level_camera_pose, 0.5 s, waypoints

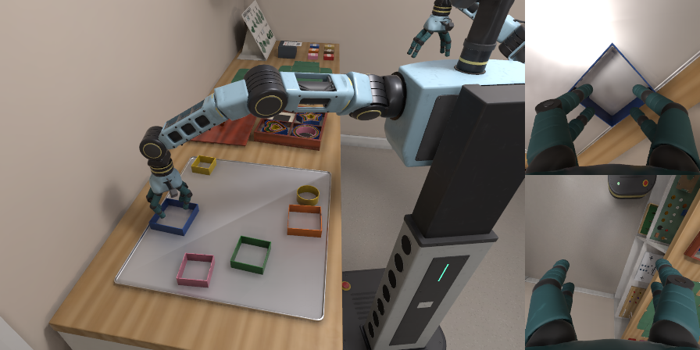R 638 428 1282, 0 100 0, -100 0 -9, 112, tips 19 -66 131, 19 66 131, -19 66 131, -19 -66 131. L -270 676 696, 1 100 0, -87 1 -49, 52, tips 19 34 131, 19 -34 131, -19 -34 131, -19 34 131. Base. Camera 1589, 0 63 78, 100 0 0
R660607571500600500400500491112t500500500i500500500m500500500r500500500 L433669424501600500413501451052t500500500i500500500m500500500r500500500 B500500500

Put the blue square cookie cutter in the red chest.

L433670424500600500413500450052
